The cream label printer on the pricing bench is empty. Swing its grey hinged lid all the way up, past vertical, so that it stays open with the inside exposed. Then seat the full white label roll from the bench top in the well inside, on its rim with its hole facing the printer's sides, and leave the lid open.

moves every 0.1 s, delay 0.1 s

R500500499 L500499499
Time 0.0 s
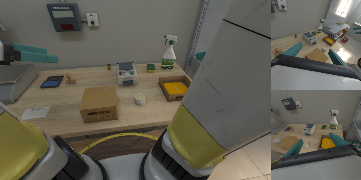C538 R569545364455545577586498552110e529484268 L424547362564543564572495431110e444483269

L500500500
L500501504
L499502511501498501500
L497503520501497502500
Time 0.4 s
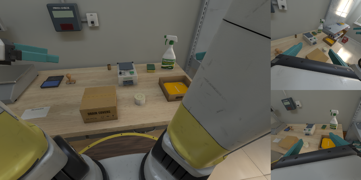C538 R569545364455545577586498552110e529484269 L424547364564543564572496431110e444483270

L497504528501496503500
L497505536502495504500
L497505543502494504500
L499506550502493504500
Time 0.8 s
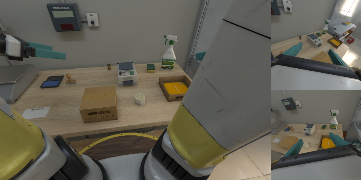C538 R569545364455545577586498552110e529484268 L422549378558545569577500436110e440483273

L502506556502492504500
L506506560503491503500
L510507562503489503500
L514507562502488503500
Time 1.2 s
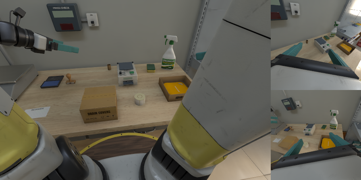C538 R569545364455545577586498552110e529484268 L424553403547545576583506445110e434484282

L520507561501488502500
L526509559500487500500
L531512554498486500500
L535514547497486500500
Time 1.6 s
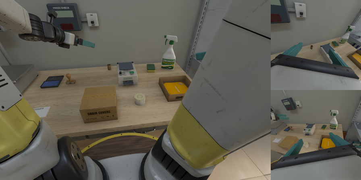C538 R569545364455545577586498552110e529484268 L432556427534545582591507458110e429487294

L540516540496487499500
L543519531494487499500
L545522523492487499500e507511534
L545524514491487499500e507512534
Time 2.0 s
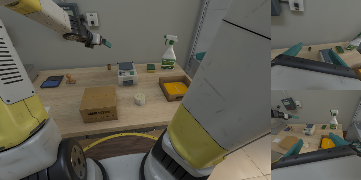C538 R569545364455545577586498552110e529484268 L452566447517553583598503478110e430491309

L543527506490488499500e510513532
L540529499489489498500e511513531
L536529493488489498500e511514529
L533528488488489499500e511513526
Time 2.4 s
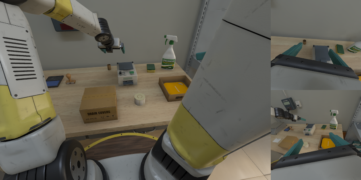C538 R569545363455545577586498552110e529484268 L470578449504566575600499496110e434496323

L530525485489491499500e510513524
L525522484490493500500e509512520
L521519484491494500500e508511517
L518514485492495500500e507509514
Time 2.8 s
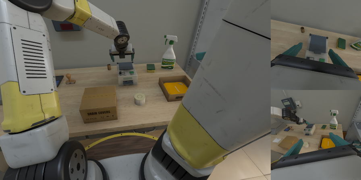C538 R569545363455545577586498552110e529484268 L483589443495577564600499509110e438501333

L512510487494496500500e506507511
L508507491496498500500e504505507
L503503495e502503504
Le500502503
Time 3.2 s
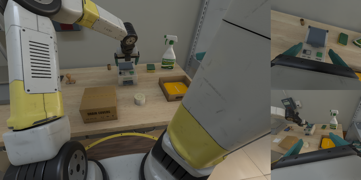C538 R569545363455545577586498552110e529484268 L488594438492582557599500515110e441504337

hold
hold
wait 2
L499498498
hold
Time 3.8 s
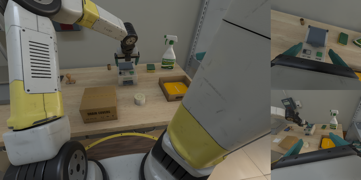C538 R569545363455545577586498552110e529484268 L488594438492582557599500514110e441504337

hold
hold
L499507504500500501460
L498515509500500501460
R500499499 L497518511500499500460
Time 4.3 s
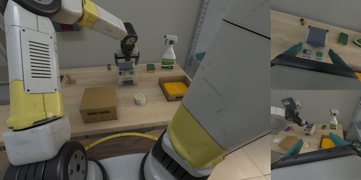C538 R569545363455545577586498552110e529484268 L487595439492582557599500514110e441505338

L497517510
L498514508
L499510506500501500467
L498508505
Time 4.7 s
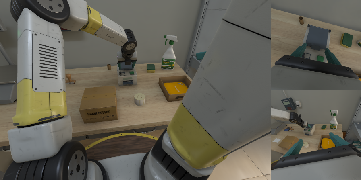C538 R569545363455545577586498552110e529484268 L487603444491582556599500515070e442509343

L498506504
L499504502
hold
hold
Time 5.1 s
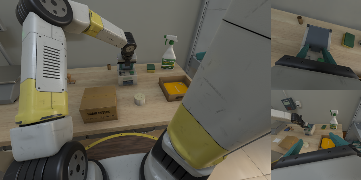C538 R569545363455545577586498552110e529484268 L486606446491582556599501515056e442511346

L500498499501500500480
hold
hold
hold
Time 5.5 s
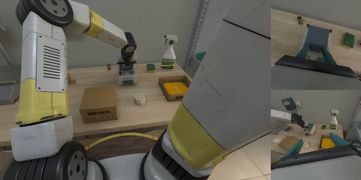C538 R569545363455545577586498552110e529484268 L486606446491582557599500515056e442511346

hold
hold
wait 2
L500494499
L500488500
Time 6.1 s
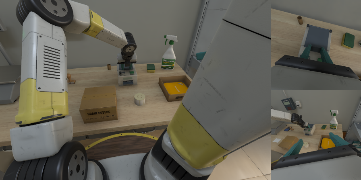C538 R569545363455545577586498552110e529484268 L486606446491582557599501515040e442511346

L499480502502499499500
L499474505503500500500
L498471509503500500500
L497469514504499500500
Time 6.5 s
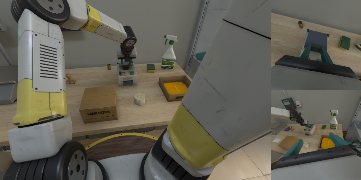C538 R569545363455545577586498552110e529484268 L486597448491581558599500515040e442509343

L497470519505500500500
L496472523505500500500
L496476527504500501500
L495480530504500501500
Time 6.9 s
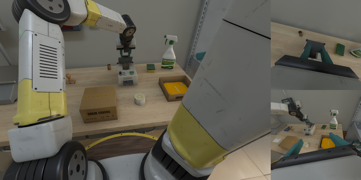C538 R569545363455545577586498552110e529484268 L484584457491578562599500515040e442509344

L495485533505500500500
L495489534505499500500
L495494532504500501500
L496498529504500501500
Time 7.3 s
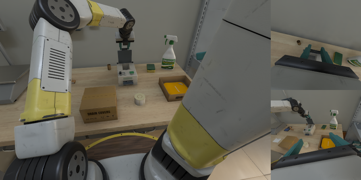C538 R569545363455545577586498552110e529484268 L482578472490574566599500515040e445516350

L496502524
L497503520503500500500
L498503514
L499503509502500500520
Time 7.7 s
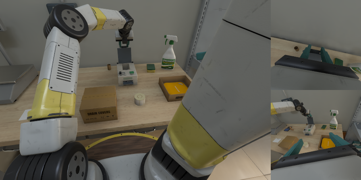C538 R569545363455545577586498552110e529484268 L481579482490572569599500515040e447523356

hold
hold
hold
L500500499500500500500
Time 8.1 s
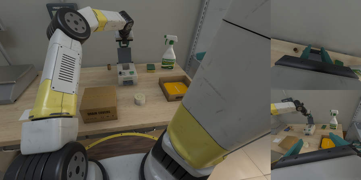C538 R569545363455545577586498552110e529484268 L480579484490571570599500515040e448525358

hold
L499499498
hold
hold
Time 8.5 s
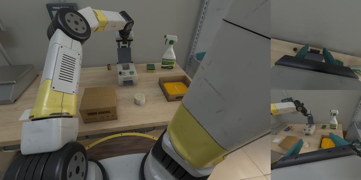C538 R569545363455545577586498552110e529484268 L481580484490571570599500515060e448525358

hold
L500489494500500500524
L502480487501499500500
L508482472502497501500
L513492458503496501500
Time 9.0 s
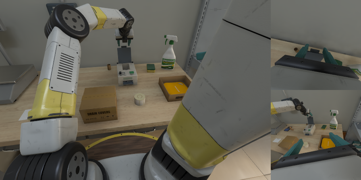C538 R569545363455545577586498552110e529484268 L481575482489571570599500515060e448522355

L515500451503494501500
L513506451503493502500
L514510452504493502500
L513512452504493502500
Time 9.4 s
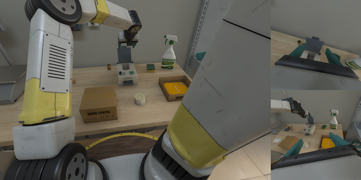C538 R569545363455545577585498552110e529484268 L487575462482566573597501523084e450508343

L513513452504493502500
L513513452504493502500
L514514453503493502500e514494492
L514516453503492502500e515498496
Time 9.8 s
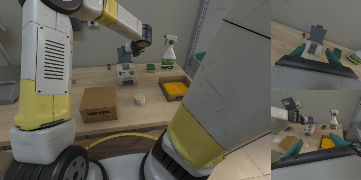C538 R569545363455545577585498552110e529484268 L493580441473560575594501533084e456500334

L513517453504492502500
L514518453504493502500
L514519454503494502500
L514519454503493502500
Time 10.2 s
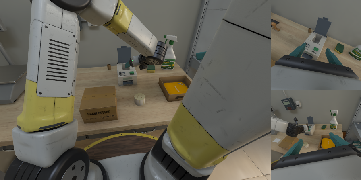C538 R569545363455545577586498552110e529484268 L499588421464555575590501543084e463499332

L513520454503493502500
L513521454503494502500
L513522455503494502500
L513523456503494501500
